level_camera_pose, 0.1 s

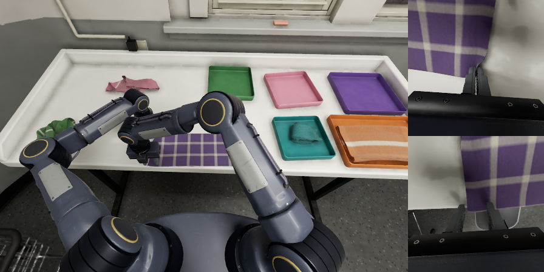R -218 718 351, 4 100 0, 100 -4 3, 40. L -221 724 490, 9 100 0, -100 9 -3, 2. Base. Head 0 56. Camera 745, 0 83 56, 100 0 0
R445680338504600500600496503040 L445681372509600500400509497002 B500500500 E500500

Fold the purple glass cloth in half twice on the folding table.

R444680338503600500600497503044 L445681372509600500400509497001
